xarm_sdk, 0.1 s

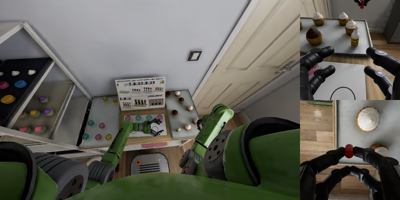R 303 -414 124, 0 1 -100, 100 9 0, 7, tips 18 -13 146, 18 11 146, -18 5 146, -18 -5 146. L 339 -108 100, 3 -93 -38, -100 -3 0, 51, tips 19 33 146, 18 -34 147, -18 -34 146, -18 34 146. Base. Camera 101 -8 861, 54 -5 -84, -9 -100 0
right.set_servo_cartesian([303.0, -414.2, 123.6, 179.8, -0.4, 95.0])
right.set_gripper_position(48)
right.move_thumb(18.5, -12.5, 146.0)
right.move_index(18.4, 10.6, 146.1)
right.move_middle(-18.4, 5.1, 145.6)
right.move_ring(-18.4, -5.1, 145.6)
left.set_servo_cartesian([339.4, -108.5, 99.9, 179.9, -67.9, -88.0])
left.set_gripper_position(346)
left.move_thumb(18.9, 33.5, 146.2)
left.move_index(18.4, -33.9, 146.6)
left.move_middle(-18.4, -33.8, 146.1)
left.move_ring(-18.4, 33.7, 146.3)
base.move(0.0, 0.0, 0.0)

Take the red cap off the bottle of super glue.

right.set_servo_cartesian([300.8, -427.0, 109.9, 180.0, -0.1, 95.0])
right.set_gripper_position(0)
right.move_thumb(18.4, 3.9, 138.1)
right.move_index(18.4, -13.2, 134.1)
right.move_middle(-18.4, -16.8, 133.3)
right.move_ring(-18.4, 16.8, 133.4)
left.set_servo_cartesian([348.5, -59.1, 113.3, 180.4, -61.7, -88.9])
left.set_gripper_position(345)
left.move_middle(-18.4, -33.8, 146.0)
left.move_ring(-18.4, 33.7, 146.2)
base.move(0.0, 0.1, 0.0)
